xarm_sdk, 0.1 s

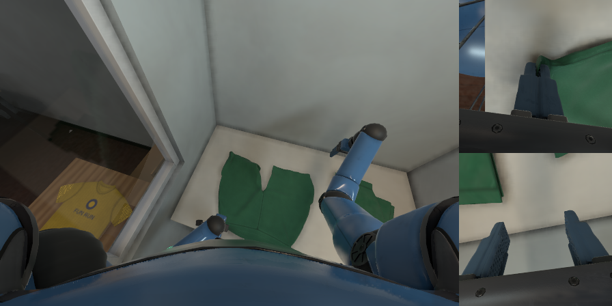R 534 -547 253, 16 -6 -98, 35 94 0, 66. L 254 44 25, 17 -5 -98, 94 -30 18, 3. Base. Head 0 57. Camera 100 0 956, 54 0 -84, 0 -100 0
right.set_servo_cartesian([533.5, -547.2, 253.1, -179.9, 10.0, 159.8])
right.set_gripper_position(597)
left.set_servo_cartesian([254.3, 44.2, 25.1, 169.8, 0.0, 72.1])
left.set_gripper_position(27)
base.move(0.0, 0.0, 0.0)
head.move(0.0, 57.3)

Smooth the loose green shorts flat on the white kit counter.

right.set_servo_cartesian([533.3, -547.6, 253.1, -179.9, 10.0, 159.8])
left.set_servo_cartesian([253.4, 34.2, 24.8, 169.8, 0.0, 71.1])
left.set_gripper_position(17)
base.move(1.8, 4.6, 1.0)
head.move(-0.1, 57.3)
